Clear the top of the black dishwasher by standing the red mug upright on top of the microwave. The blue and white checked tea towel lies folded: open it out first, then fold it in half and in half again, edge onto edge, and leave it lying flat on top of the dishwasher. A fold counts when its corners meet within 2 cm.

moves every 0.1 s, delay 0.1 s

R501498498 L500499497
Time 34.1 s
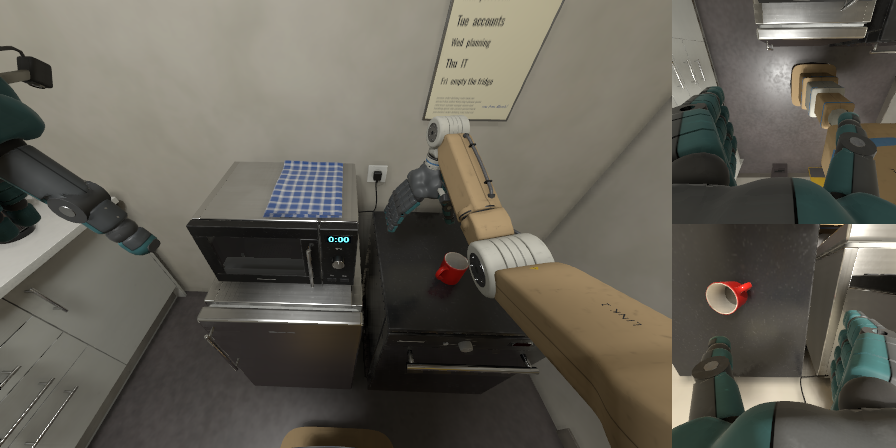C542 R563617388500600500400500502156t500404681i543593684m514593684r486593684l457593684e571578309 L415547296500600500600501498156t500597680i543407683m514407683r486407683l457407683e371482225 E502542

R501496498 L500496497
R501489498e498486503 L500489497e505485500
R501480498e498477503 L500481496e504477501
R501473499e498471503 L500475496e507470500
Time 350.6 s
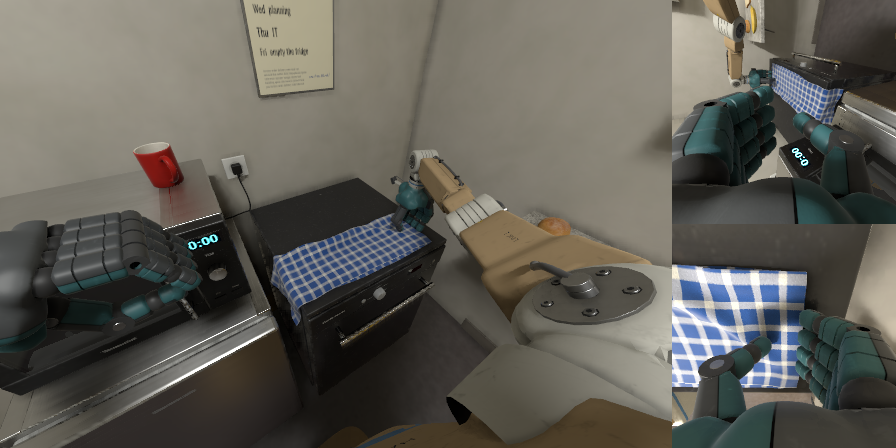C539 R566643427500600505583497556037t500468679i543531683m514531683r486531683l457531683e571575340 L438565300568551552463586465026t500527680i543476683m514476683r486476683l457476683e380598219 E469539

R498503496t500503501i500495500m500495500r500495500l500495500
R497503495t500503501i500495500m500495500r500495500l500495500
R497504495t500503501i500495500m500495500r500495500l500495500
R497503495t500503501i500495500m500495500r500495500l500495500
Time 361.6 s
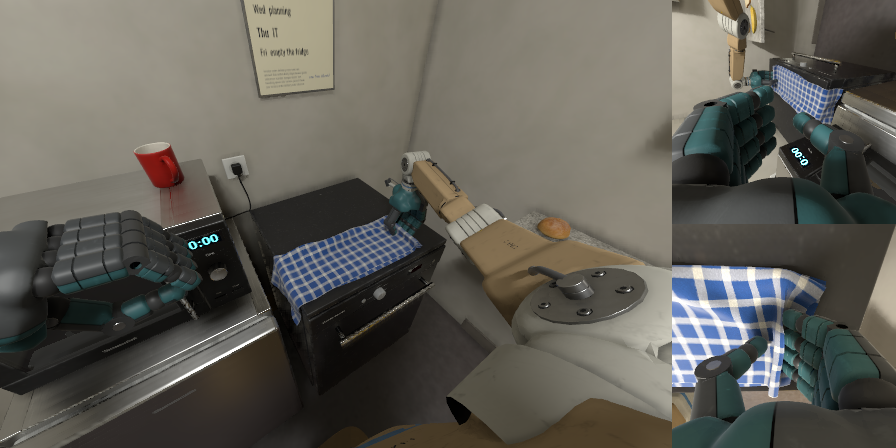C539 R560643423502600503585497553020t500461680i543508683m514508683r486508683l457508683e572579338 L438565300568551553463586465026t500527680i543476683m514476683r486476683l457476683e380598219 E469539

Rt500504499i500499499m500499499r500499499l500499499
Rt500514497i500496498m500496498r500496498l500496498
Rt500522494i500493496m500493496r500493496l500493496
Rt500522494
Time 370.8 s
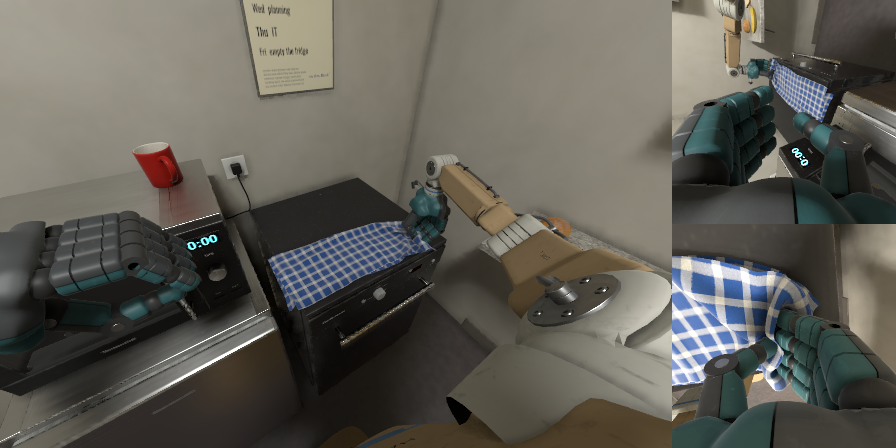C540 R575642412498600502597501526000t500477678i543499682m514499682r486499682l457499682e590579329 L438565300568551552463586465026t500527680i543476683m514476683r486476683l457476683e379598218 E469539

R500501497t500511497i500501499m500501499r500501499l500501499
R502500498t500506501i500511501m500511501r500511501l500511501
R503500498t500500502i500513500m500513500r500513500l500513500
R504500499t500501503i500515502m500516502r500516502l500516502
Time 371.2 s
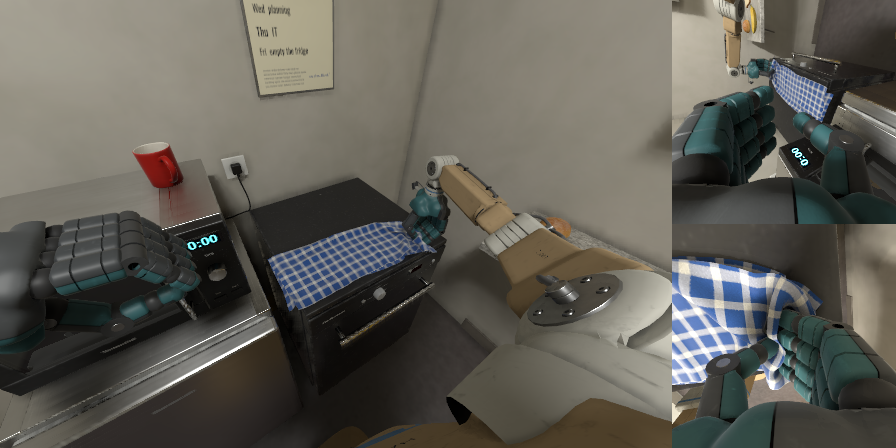C540 R575643412497600500597503525000t500480678i543505682m514505682r486505682l457505682e590579329 L438565300568551552463586465026t500527680i543476683m514476683r486476683l457476683e380598218 E469539

R504500499t500494503i500516502m500517502r500520502l500520502
R504500499t500497503i500509502m500509502
R504501499t500491501i500510500m500510500r500518500l500518500
R504501499t500495501i500502500m500502500r500512500l500512500
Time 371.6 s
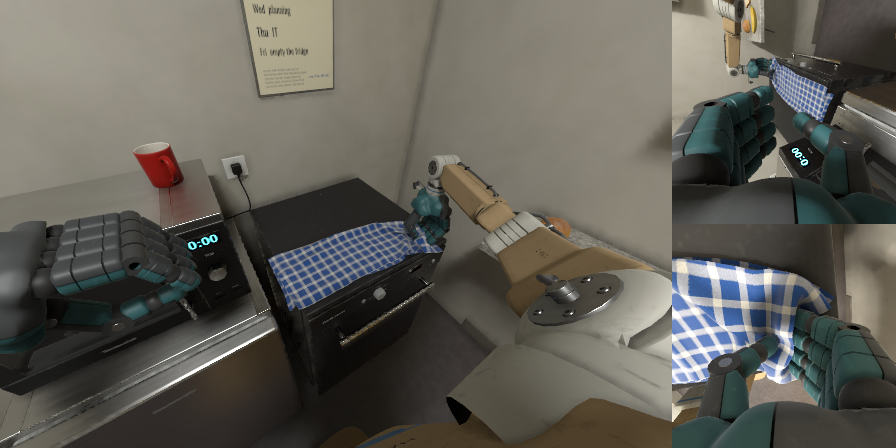C539 R576643413497600500597503525019t500476681i543521683m514521683r486521683l457521683e589578330 L438565300568551552463586465026t500527680i543476683m514476683r486476683l457476683e380598218 E469539

R504501499t500489500i500505500m500505500r500516500l500516500
R504501498t500492500i500500501m500500501r500511500l500511500
R504501498t500488500i500504501m500504501r500515500l500515500
R503501499t500491499i500501500m500501500r500512500l500512500
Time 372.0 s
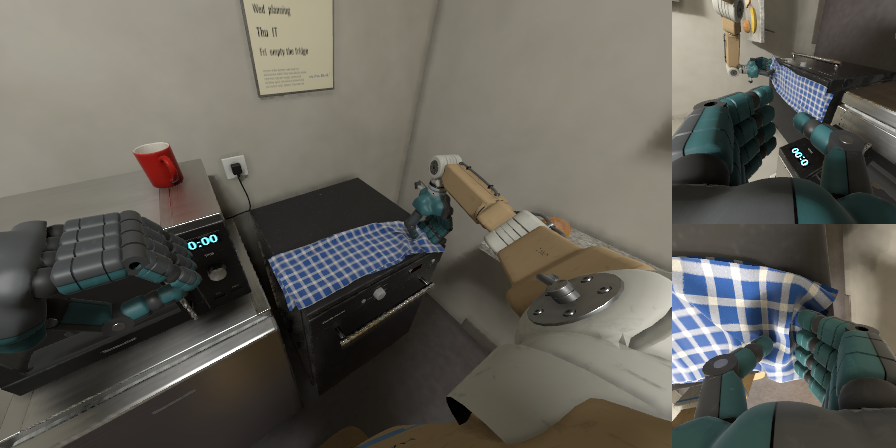C539 R578643413497600500597502525035t500469681i543529683m514529683r486529683l457529683e590578330 L438565300568551552463586465026t500527680i543476683m514476683r486476683l457476683e380598218 E469539

R503501499t500488499i500504500m500504500r500516499l500516499
R504500499i500502500
R503497498t500490499i500503501m500502501r500515500l500515500
R501492498502500500500m500499501r500512500l500512500
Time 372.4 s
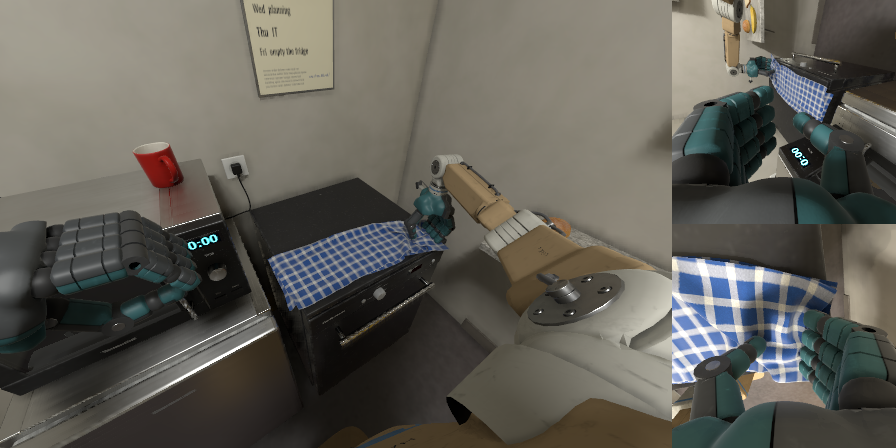C540 R579643414498600500597502525054t500458680i543538683m514538683r486538683l457538683e590577330 L438565300568551552463586465026t500527680i543476683m514476683r486476683l457476683e380598218 E469539

R500486498503500500500t500502499i500499500m500499500r500503500l500503500
R500480497504499500500t500512499i500494500m500494500r500495500l500495500
R500475497504500500500t500521497i500490499m500490499r500491499l500491499
R500471498505500500500t500524494i500489498m500489498r500489498l500489498
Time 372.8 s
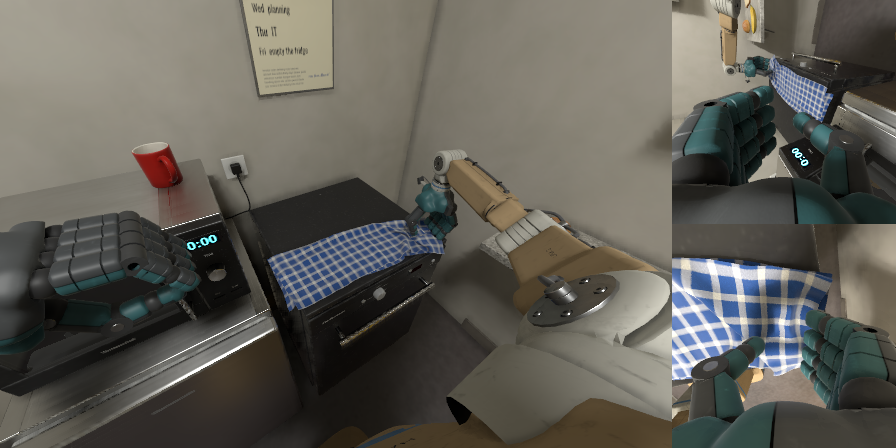C540 R579637413498600504597501526052t500460679i543538683m514538683r486538683l457538683e593576328 L438565300568551552463586465026t500527680i543476683m514476683r486476683l457476683e379597217 E469539

R500471498505500501500t500497501i500499500m500499500r500499500l500499500
R500473498504500500500i500503501m500503501r500503501l500503501
R500478498503500500500
R500484498t500493502
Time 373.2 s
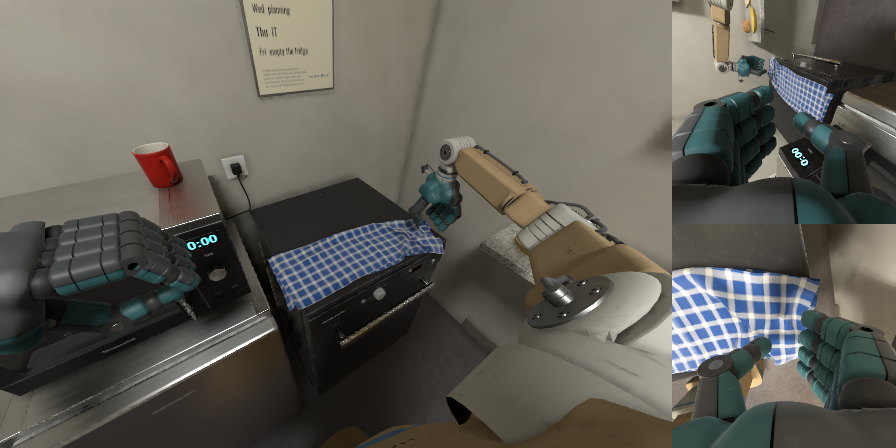C540 R579626413498599511597499525043t500466679i543535683m514535683r486535683l457535683e600571326 L438565300568551552463586465026t500527680i543476683m514476683r486476683l457476683e379598217 E469539

R500491498
hold
hold
R499500490503496498500t500497500i500503500m500503500r500503500l500503500
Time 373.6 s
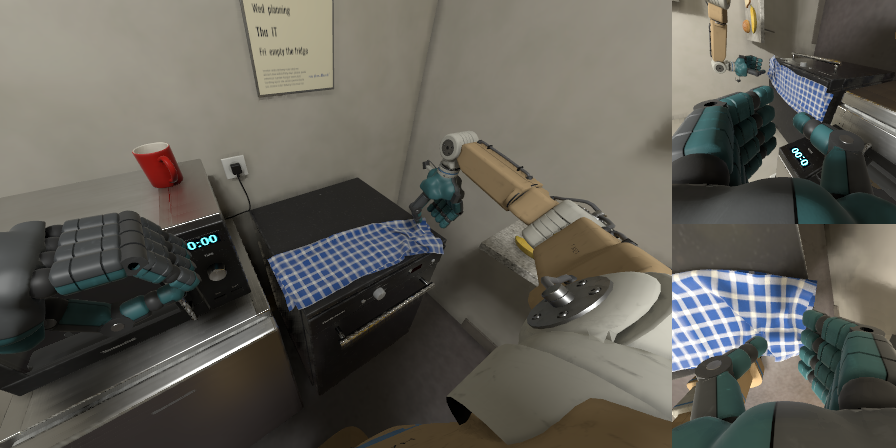C540 R579624413498599512597499525049t500461680i543536683m514536683r486536683l457536683e602569325 L438565300568551552463586465026t500527680i543476683m514476683r486476683l457476683e379598218 E469539

R497501480507492495500t500491500i500508500m500508500r500508500l500508500
R497502472509490492500t500490500i500510500m500510500r500510500l500510500
R497503470509488491500
R497505471509487491500
